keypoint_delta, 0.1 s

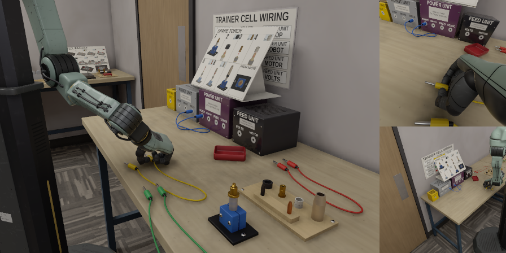R -133 429 901, -25 90 36, 86 3 51, 2, tips 22 39 128, 25 68 130, 8 52 88, -14 49 78. Base. Camera 430, 0 32 95, 100 1 0

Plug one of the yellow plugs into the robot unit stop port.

R502486510501500503494500497t501510495i502491495m500500496r500500496 B500500500
